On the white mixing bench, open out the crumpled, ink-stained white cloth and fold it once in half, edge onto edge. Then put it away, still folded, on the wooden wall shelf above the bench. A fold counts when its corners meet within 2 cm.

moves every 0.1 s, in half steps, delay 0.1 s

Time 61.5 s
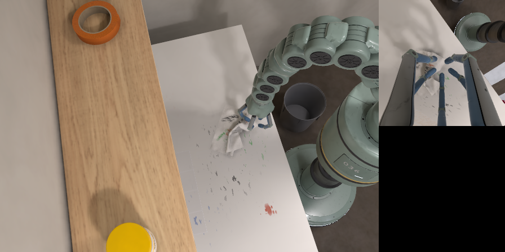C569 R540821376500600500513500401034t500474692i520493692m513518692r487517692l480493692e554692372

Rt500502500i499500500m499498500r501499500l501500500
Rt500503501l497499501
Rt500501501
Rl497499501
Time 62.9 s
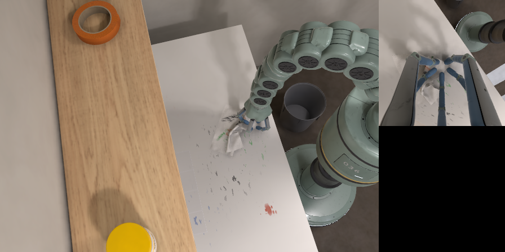C569 R540831376500600500513500401026t500480691i519494691m512516692r489515691l481494691e550701373

Rr499501500
hold
hold
Rt500504500i495501500m497496500r502497500l504501500
hold
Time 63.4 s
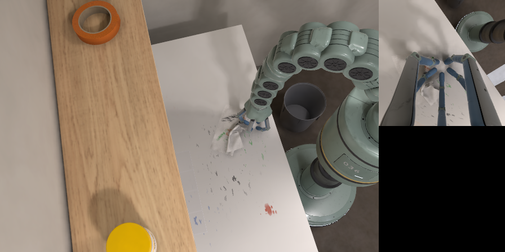C569 R540831376500600500513500401025t500481691i518494691m511515692r489515691l482494691e550701373

Rt500504500m497496500l504501500
Rt500504500i495502500m497496500r502497500l504501500
Rt500504500m497496500l504501500
Rt500504500i495502500m497496500r502497501l504501500
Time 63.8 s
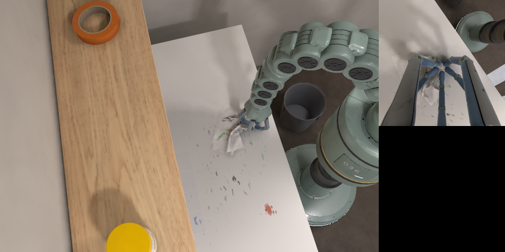C569 R540831376500600500513500401014t500487691i511496692m507510692r492511691l487496691e550701373

Rt500504501i495502500m497496500r502497501l504501501
Rt500504500i495502500m497496500r502497500l504501500
Rt500505500i494502500m496495500r503496500l505502500
Rt500506500i493502499m496494499r503496500l506502500
Ri492502499m495494499r503496500
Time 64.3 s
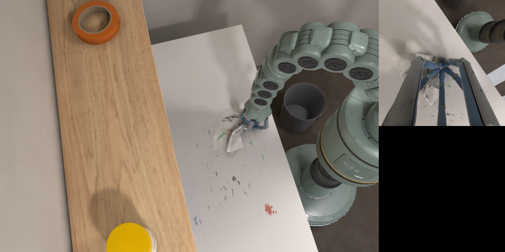C569 R540831376500600500513500401007t500490692i509497693m505507693r494508692l490497692e550700373

R500506500t500508499i491503498m495493498r504494499l504501499
Rt500503498i490503498m494492498r505493499l503501498
Ri494502497m497495497
Rt500520491i474508487m484478487r514480488l525508488
Rt500534482i455514471m473462471r526464473l544514474
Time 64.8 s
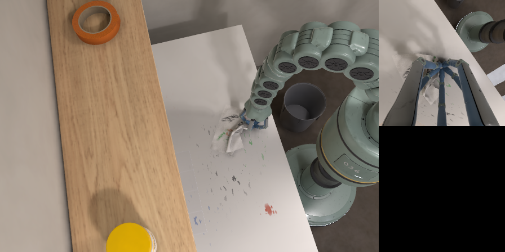C569 R540831376500600500513500401003t500492692i507498693m504506693r495506693l491497692e550700373

Rt500545473i442519456m465451456r534454458l557518459
Rt500543473i443518457m465452457r533455460
hold
Rm467454459
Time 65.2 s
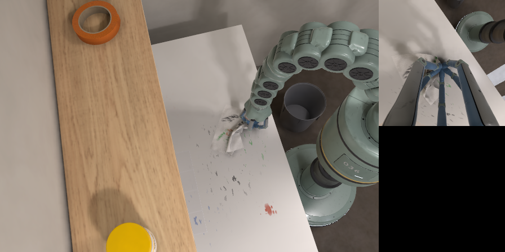C569 R540831376500600500513500401000t500494691i505498692m503504692r497505692l493498691e550700373

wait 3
R504484507500510500500
R508464515500520500500
R508454520500526500500
R500454521499526499500
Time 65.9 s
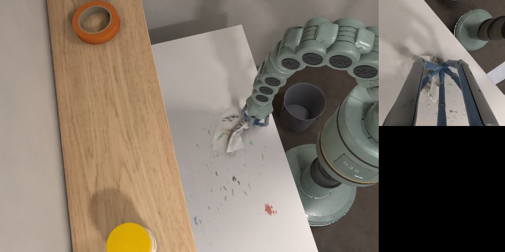C569 R541825379499600500502500400000t500494691i505498692m503504692r497505691l494498691e553695374

R495460524499528499500
R490464525500532500500e507472499
R486466526501534499500e502476496
R485470525500532497500e499482501
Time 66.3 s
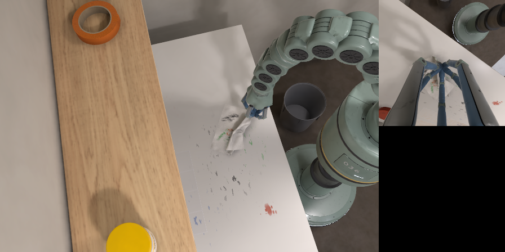C569 R540817384500600500479500402000t500495691i505498692m503504692r497505691l494498691e555688376

R489484518500522500500
R495494507
hold
hold
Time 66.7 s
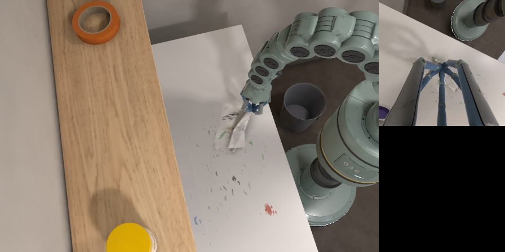C569 R538815386499600500470500405000t500495691i505498692m503504692r497505691l494498691e556687376

hold
hold
Rl553517461
hold
hold
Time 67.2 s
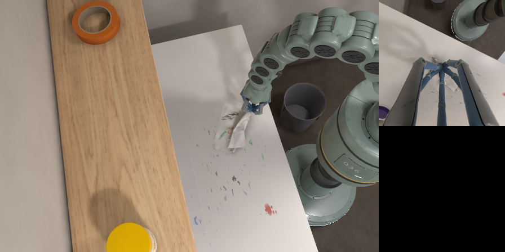C569 R538815386499600500470500405000t500495691i505498692m503504692r497505691l494498691e556687376

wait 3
R478506512500512500500
R458512522500524500500
R451516526499530499500
R452518525500530500500
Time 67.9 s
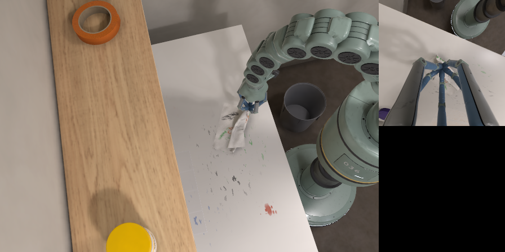C569 R533816389500600500460500408000t500495691i505498692m503504692r497505691l494498691e551691378

R459524521500528500500
R460526518501524501500
R467532514501520501500
R468536510500520503500
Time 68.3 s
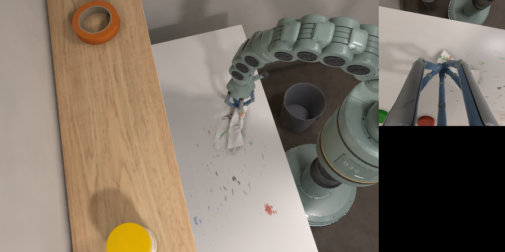C569 R524821393501600500443501418000t500495691i505498692m503504692r497505691l494498691e546698380

R473538509500520503500
R474538507500516503500
R481522506500510503500
hold
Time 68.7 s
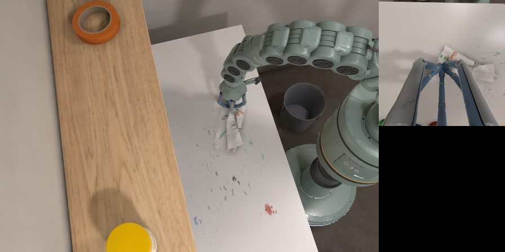C569 R518829395501600500433500426000t500495691i505498692m503504692r497505691l495498691e542706382

hold
R501502499501500501500
Rt500540475
hold
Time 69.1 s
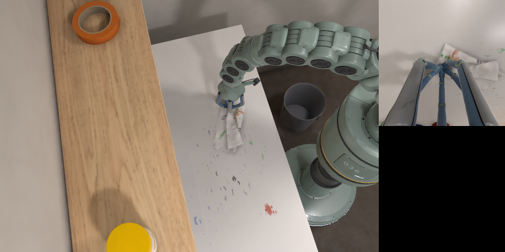C569 R518829395500600500432500426000t500496691i505498693m503504692r497504691l495498691e543706382

hold
R500500500
R509492498
R527476494
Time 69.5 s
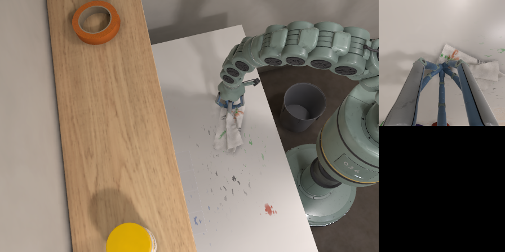C569 R519829395500600500432500426000t500496691i505498693m503504692r497504691l495498691e543705382

R540466490
R542466489
R544478489500492497500
R547486489500478497500
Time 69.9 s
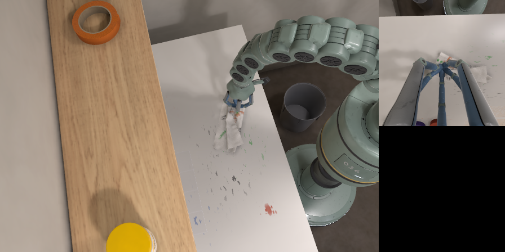C569 R527823393499600500434499425000t500496691i505498693m503504692r497504691l495498691e548697380

R554496488500468497500
R554504488501464499500
R533504492500472497500
R487498501500486500500t500537478i449517462m468456463r530459465l548516466
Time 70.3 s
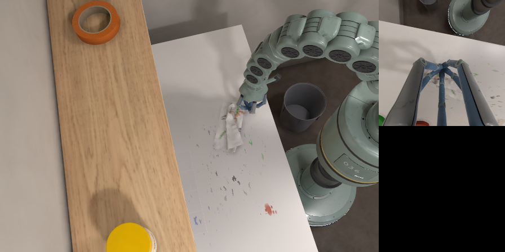C569 R537822390500600500452500412000t500496691i505498693m503504692r497504691l495498691e553694381

R457498509500498500500t500530483i458514472m473463472r524467474l539513475
R450504513500504500500t500522489i468510481m479471482r518476483l529509484
R457512509500512500500t500514493i480507489m486480489r511485490l517506491
R464522508500524500500t500505498i492503496m493490496r503495497l506502498
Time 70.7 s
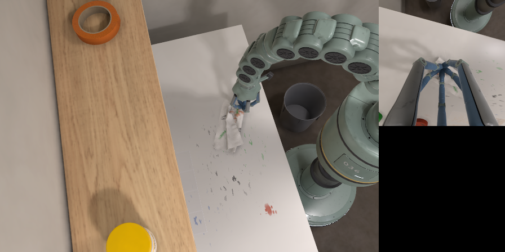C569 R529823392500600500451500413000t500495691i506498693m503504693r496505691l494498691e548697381

R466526507500530500500t500504498i493502496r503496498l505501498
R470528506500532500500
R474524505500526503500
Rm493490495
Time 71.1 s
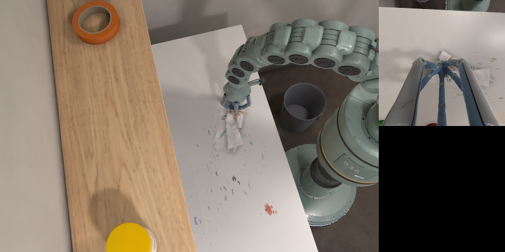C569 R522829393501600500434501425001t500493691i508497693m503504693r495507692l492497692e544704381

Rt500520490i472509485m482475484r516478486l526508486
Rt500534481i453515469m471460468r527463471l544514471
Rt500541475i444518458m466453457r533455461l553517461
Rt500540475r532456462
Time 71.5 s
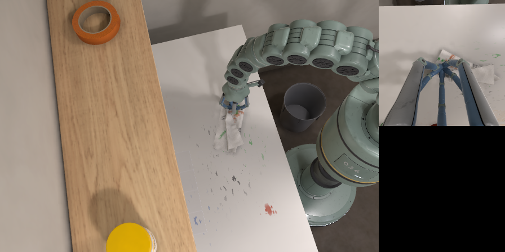C569 R522829393500600500433500426000t500496690i506498692m502503693r496505690l494498691e544704382

R503498500
R516484496
R534470493t500539476i445518459
R544464489e525460483
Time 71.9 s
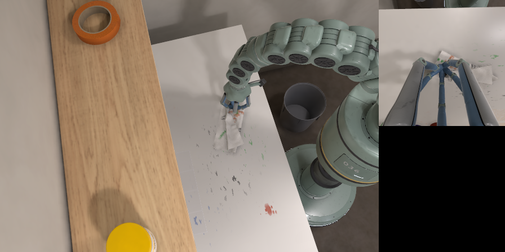C569 R525826393499600500433500426000t500497690i506498692m502503692r497505690l494498691e546700381

R547470489t500536478i449517463m469457462r530459466l548516466
R550480490t500529484i458514473m474464472r524467476l539513475
R553488487t500521490i469510482m480472481r518476484l529509484
R551498488500496497500t500513495i480507490m486481489r511485492l517506492
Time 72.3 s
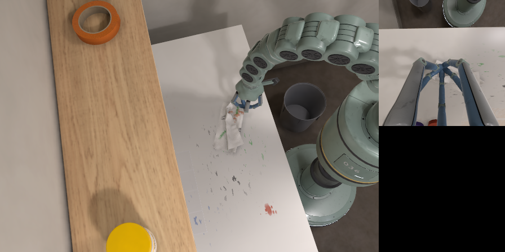C569 R536821390499600500433499426000t500496690i506498692m502503693r496505691l494498691e552694379

R543502491500488497500t500504498i492503496m493491495r503495498l506502498
R533508492500478497500t500504498i493502496m494492495r503496498l504501498
R523508493500470497500t500504498m494492495
R520508495500466497500
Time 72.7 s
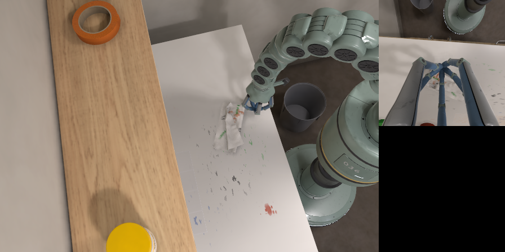C569 R542822389500600500441500419000t500495691i508497692m503504693r495507691l492497692e555693380

R519508497500464500500l506502498
R519510497500464500500i492503496r503495497
R517510495500464500500
R517510495500464500500
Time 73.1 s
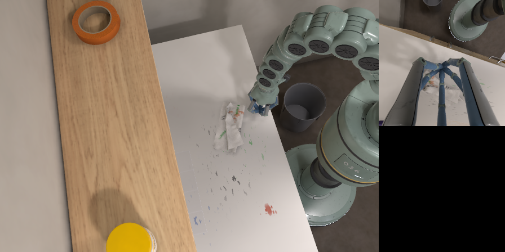C569 R547824388500600500467500405000t500495691i509497692m503504693r495507691l492497692e557694382

R517510495500464500500m494492496l505502498
R516510496500464500500
R516510496500466500500i492502497
R511508498500480500500r503496498
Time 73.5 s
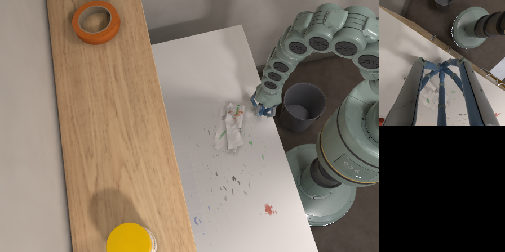C569 R550826387499600500493500400000t500495691i509497692m503504693r495507691l492497692e558696384

hold
Ri493502497m495493496
hold
hold
R472476493t500499498i498501498m498497497r500500499l500500499
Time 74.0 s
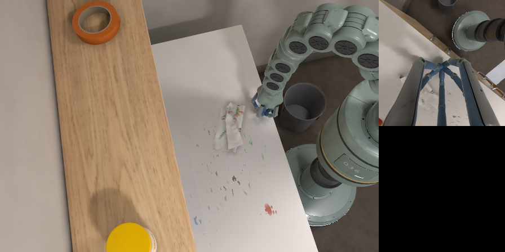C569 R551827387500600500495500400000t500495691i509497692m503504693r495507691l492497692e558696384

R443454485500498500500t500480501i517494501m510513500r489515502l482494502
R431460481496486501500t500463501i538488501m523531500r477532502l462488502
R436482483490476504500t500457501i542486500m526536500r475534501l459487501
R438500483487472506500t500473499i527491499l474491499
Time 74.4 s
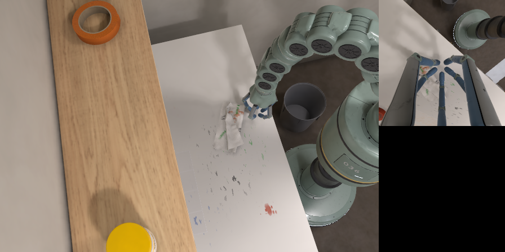C569 R540820384499600498502498400055t500466692i534489693m518525693r479529693l465489694e556691381

R434504479485470508500i510497498r494509498l490497498
R433506477485470508500l499500498
R431506481485470508500i499500499r500499499
R436506480485470508500t500501500r501499500
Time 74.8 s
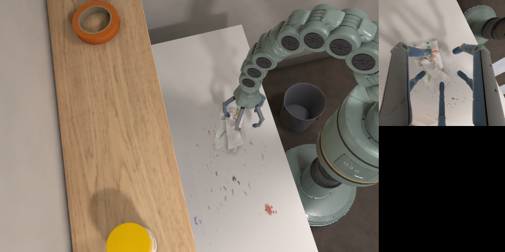C569 R526820379497599488523489403093t500447691i552483691m530542692r468544691l449483692e552696386

R440508482488472508500i499500500l501500500
R461504490493482507500i499500500
R485502495
Rt500500501
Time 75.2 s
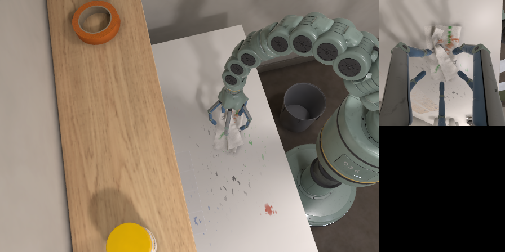C569 R516821376496598480540483410092t500448691i551484691m530542692r469543691l450484692e549701387

Ri499500500
hold
R500508500r501499500l501500500
R499526501500500497500i499500500
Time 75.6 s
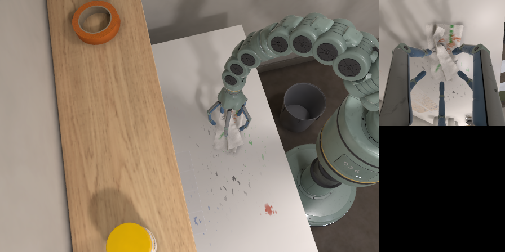C569 R516822375495598480540483410092t500448692i550484691m530542692r469543691l450484692e549702387

R497536500499500496500
R499536499499500496500
R499522501500500497500
R499510501
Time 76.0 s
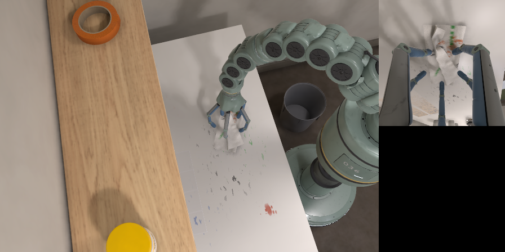C569 R516828375498598479539481410091t500448692i550484691m530542692r470542691l451484692e545708386

hold
R500504500t500499500
hold
Rt500496500i502499500m501502500r498502500l498499500
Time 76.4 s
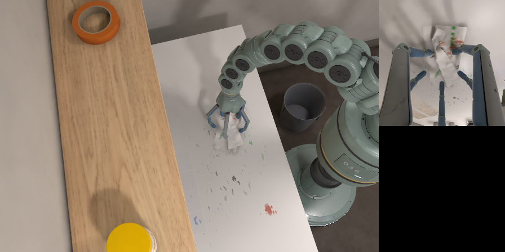C569 R516829375498598480539482410090t500449691i550484691m531542692r470542691l451484692e545708385

R500504497t500495500
R500504494
R502504493t500491501i504499500m502503500r498503500l496499500
R503502494t500493501i502499500m501502500r499502500l498499500
R503502494t500489501i506498501m503504500r497504500l495498500
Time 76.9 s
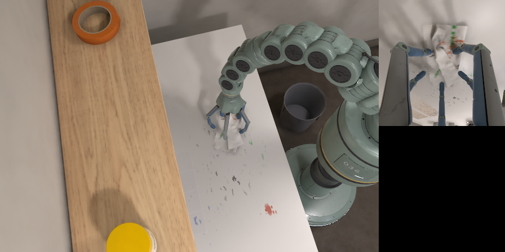C569 R516829374498598480539482410097t500445691i553483691m532545692r468545691l447483692e545707385

R503504494t500492501i502499501m501502500r499502501l498499500
R505504493t500487500i506498500m504505499r496505500l494498499
R505504493t500490501i503499500m502502500r498502500l498499500
R505504493t500486500i507498500m504505500r496505500l494498500
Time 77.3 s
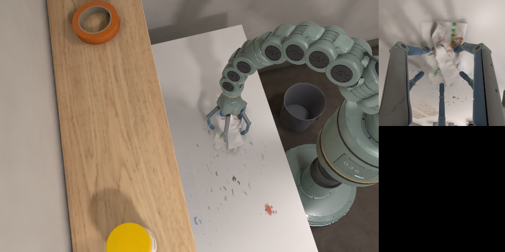C569 R516828373498598480539483410108t500439691i557481692m535549691r465549692l443481691e545707384

R503504494t500488500i504499500
Rt500489500
Rt500492500
Rt500494500
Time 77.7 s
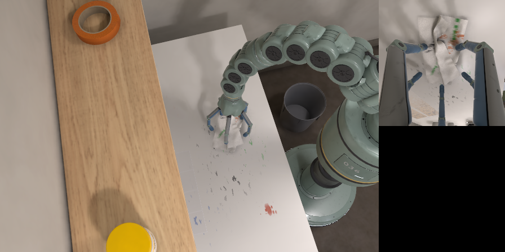C569 R517828372498598481539483410120t500431692i562480692m538552692r462553692l438480692e546706384

Rt500495500
Rt500496500
R500494497t500497500
R499472493t500498500
R494458481497502500500t500508500i495502500m497496500r503496500l505502500
R490460463499500501500t500516500i490503500m494491500r506492500l510503500
